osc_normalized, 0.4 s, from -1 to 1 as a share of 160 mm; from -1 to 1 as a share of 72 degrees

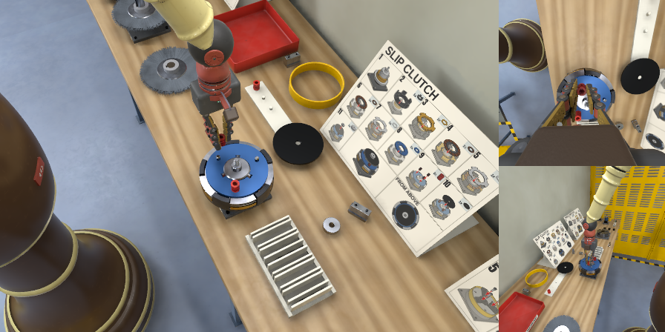R 602 61 163, 0 0 -100, 94 35 0, 18. Base. Camera 609 -535 962, 5 53 -84, 99 -10 0

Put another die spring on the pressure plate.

[-0.054, -0.090, -0.095, 0.000, 0.000, 0.000, 0.80, 0.000, 0.000, 0.000]
